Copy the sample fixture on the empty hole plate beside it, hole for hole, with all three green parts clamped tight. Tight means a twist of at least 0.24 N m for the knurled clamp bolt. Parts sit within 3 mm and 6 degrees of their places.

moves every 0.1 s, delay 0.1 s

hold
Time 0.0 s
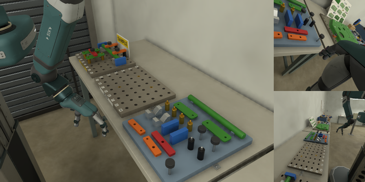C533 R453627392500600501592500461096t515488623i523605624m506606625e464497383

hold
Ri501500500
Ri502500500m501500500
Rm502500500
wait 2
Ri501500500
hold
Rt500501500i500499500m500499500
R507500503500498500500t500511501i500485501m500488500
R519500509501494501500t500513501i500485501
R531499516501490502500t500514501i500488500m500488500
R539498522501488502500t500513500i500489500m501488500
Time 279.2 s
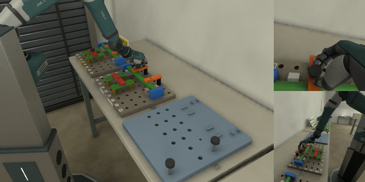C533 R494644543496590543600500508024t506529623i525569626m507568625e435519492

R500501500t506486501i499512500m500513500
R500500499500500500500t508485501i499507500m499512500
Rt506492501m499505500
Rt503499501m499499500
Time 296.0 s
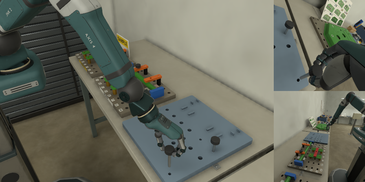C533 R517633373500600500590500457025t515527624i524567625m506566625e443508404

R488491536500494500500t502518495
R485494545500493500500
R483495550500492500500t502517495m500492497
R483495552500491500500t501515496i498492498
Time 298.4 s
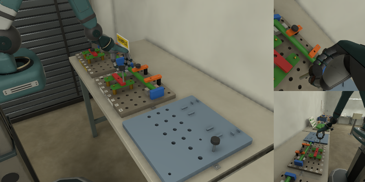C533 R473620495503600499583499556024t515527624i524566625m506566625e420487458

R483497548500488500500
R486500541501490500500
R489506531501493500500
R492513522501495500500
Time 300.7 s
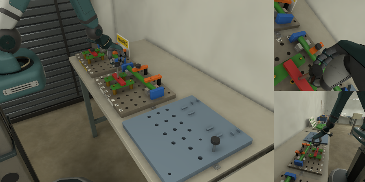C533 R466627515500600498573501569024t515527624i524566625m506566625e422493470

R500507500
R500507500
R500507500
R500508500
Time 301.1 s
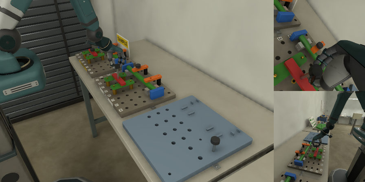C533 R466631515500600498573501569024t515527624i524566625m506566625e424496472

R500510500
R500512500
R500514500
R500514500
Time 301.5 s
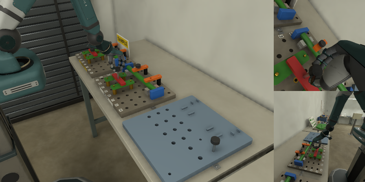C533 R466635515500600498573501569024t515527624i524566625m506566625e426498474

R500514500
R500513500
R500510500
R500508499
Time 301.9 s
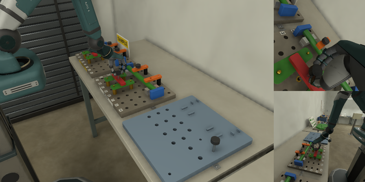C533 R466641515500600498573501569024t515527624i524566625m506566625e429503477

R500506499
R500506500
R500504500
hold
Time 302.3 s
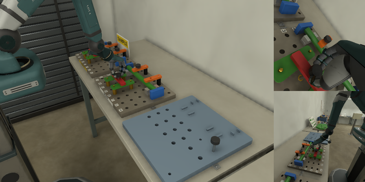C533 R466643515500600498573501569024t515527624i524566625m506566625e430505478

hold
Rt501511497i499494498m500495498
Rt500504499i500498499m500498499
R500500500t500499500i500501500m500501500
Rt500497500i500503500m500503500
Rt500495500i500505500m500505500
Rt500487500i500513500m500514500
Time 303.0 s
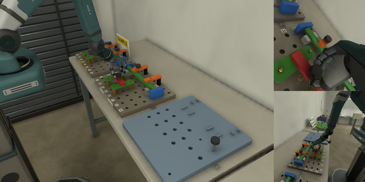C533 R466643515500600498573501569029t515524624i524569625m506568625e431505478

Rt500491500i500510500m500511500
Rm500506500
Ri499501500
hold
R501500502
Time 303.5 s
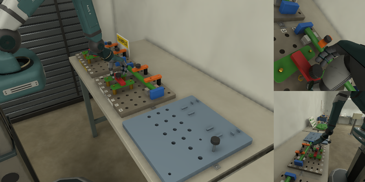C533 R466643515500600498573501569050t514514624i524579625m506579625e431505478

R506499510501500500500
R510499518502501500500
R509500519502500500500
R506500515501499500500t502504500
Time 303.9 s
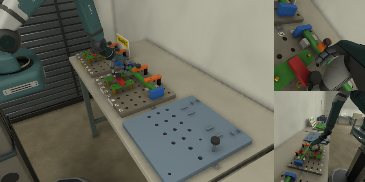C533 R469643520500600499573500568057t513508624i524579625m506579625e431506479

R507500512t502510501
R510500511t501514501
R512500508t498517500
R513500504501501499500t494519500
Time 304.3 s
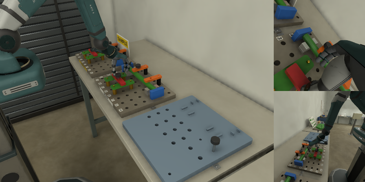C533 R471643524500600500573501569060t522505625i524579625m506579625e431507481

R513501499500502500500t491516499
R511501495500502500500t489509499
R507501491t490501499
R503500491500502499500t493497499
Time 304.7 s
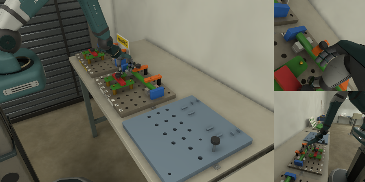C533 R476643523500600500575500566040t516524624i524579625m506579625e433508480

R501500490t497493500
R498501489500501500500t500492501
R495501490t502491501
R491501491t503490501
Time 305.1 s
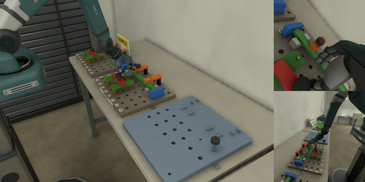C533 R477643519500600500576500565042t511522623i524579625m506579625e433508478

R489500494t505489501
R488500497t506488501
R488500501500499500500t510490501
R490500504500498500500t510495501
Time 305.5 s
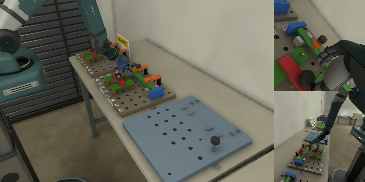C533 R472643517500600500576500565054t509511624i524579625m506579625e433507478

R493500508500498500500t510500501
R496500510500498500500t507504501
R499500511500498500500t504507500
R501500511t502509500
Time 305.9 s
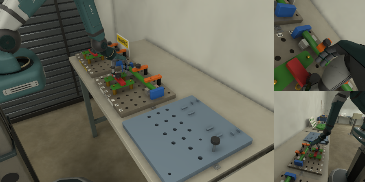C533 R469643520500600500573500568059t519505625i524579625m506579625e431507480

R505500510500499500500t499510500
R508500509t498511500
R511500507t495511499
R513500504501501500500t494512499
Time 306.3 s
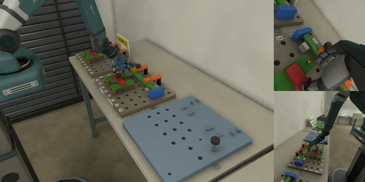C533 R471643524500600499572500569055t524509625i524579625m506579625e431508481

R513500499501502500500t492510499
R511500494500502500500t490505500
R507500491500502500500t488500500
R503501490500502500500t489496500
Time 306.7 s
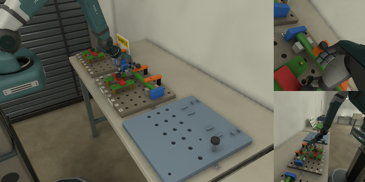C533 R476643523500600500575500566041t519524624i524579625m506579625e433509480

R500501489t493493500
R498501489500501500500t496492500
R494501490t499491501
R492500492t502490501
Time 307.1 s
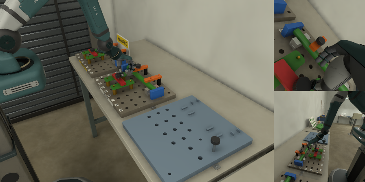C533 R476644519500600500576500565045t508519623i524579625m506579625e434508478

R490500494t504492501
R489500497500499500500t506492501
R489500501500498500500t508494501
R490500505500498500500t510497501
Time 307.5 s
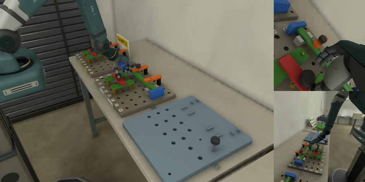C533 R472644517500600500576500566053t508511624i524579625m506579625e433507478

R493500508500498500500t510501501
R496500510500498500500t509504500
R499500511500498500500t507507500
R502500512t505509500
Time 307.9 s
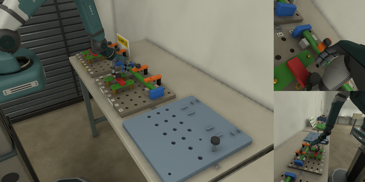C533 R469644521500600499573501568059t518506624i524579625m506579625e431507480

R506499512t502511500
R509499510t500512500
R511499507t497512499
R513499503t495511499
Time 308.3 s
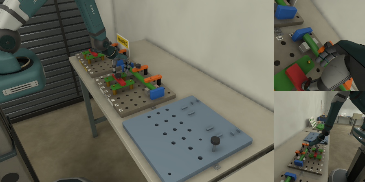C533 R472644524500600500573500569052t525513624i524579625m506579625e431508481

R513500499500502499500t493508499
R511501495500502500500t491503500
R507501492500502500500t489499500
R504501490500502500500t489495501
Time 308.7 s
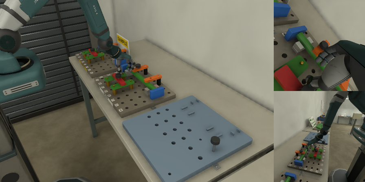C533 R476644523500600500575500567041t521523623i524579625m506579625e433509480

R501501489500502500500t490493501
R497501489t493491501
R494501489t497490500
R491500491t501490500
